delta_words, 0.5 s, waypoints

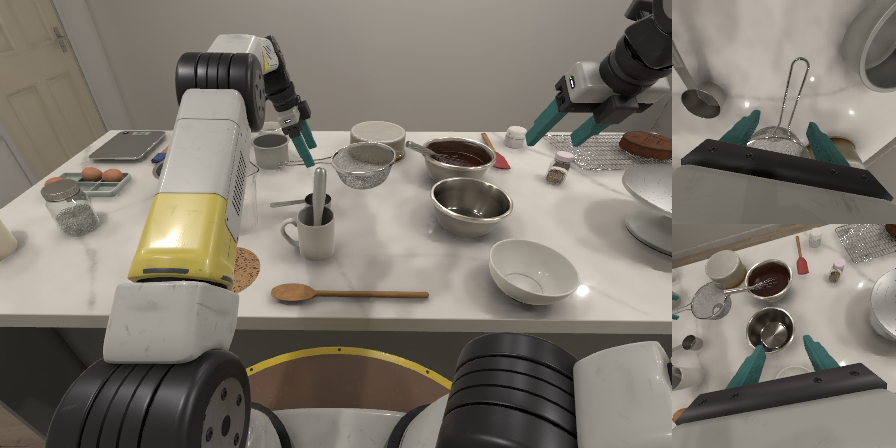R 367 230 545, 1 82 57, 100 0 -1, 65. L -70 411 863, 34 93 11, 1 -12 99, 80. Camera 506, 0 60 80, 100 0 0

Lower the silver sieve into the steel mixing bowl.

R right 0 tipaway 1 L right 8 down 39 away 7 cw 1
